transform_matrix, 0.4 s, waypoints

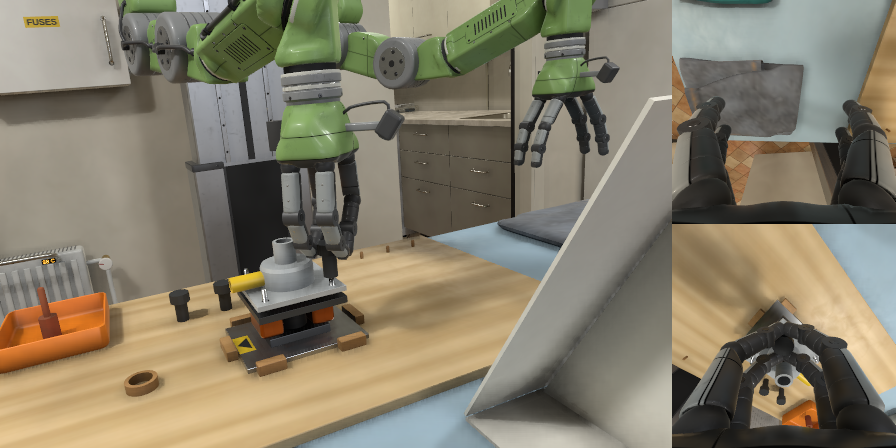R 611 -99 125, 0 0 -100, 71 -71 0, 0, tips 19 -6 147, 18 5 147, -18 5 147, -18 -7 146. L 478 386 153, 0 0 -100, 0 -100 0, 126, tips 18 74 147, 18 -74 147, -18 -74 147, -18 74 147. Base. Camera 1091 -290 280, -89 38 -25, 41 91 -9
right matrix: 0.709 0.706 0.000 0.611 0.706 -0.709 0.002 -0.099 0.002 -0.001 -1.000 0.125; gripper: 0.000; thumb: 0.019 -0.006 0.147; index: 0.018 0.005 0.147; middle: -0.018 0.005 0.147; ring: -0.018 -0.007 0.146
left matrix: 1.000 0.000 -0.002 0.478 0.000 -1.000 -0.001 0.386 -0.002 0.001 -1.000 0.153; gripper: 0.126; thumb: 0.018 0.074 0.147; index: 0.018 -0.074 0.147; middle: -0.018 -0.074 0.147; ring: -0.018 0.074 0.147
base: 0.000 0.000 0.000

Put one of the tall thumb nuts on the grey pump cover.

right matrix: 0.718 0.696 0.001 0.611 0.696 -0.718 0.000 -0.100 0.001 0.000 -1.000 0.116; thumb: 0.019 0.004 0.143; index: 0.018 -0.009 0.140; middle: -0.018 -0.009 0.140; ring: -0.018 0.007 0.140
left matrix: 1.000 0.000 -0.001 0.478 0.000 -1.000 0.000 0.386 -0.001 0.000 -1.000 0.153
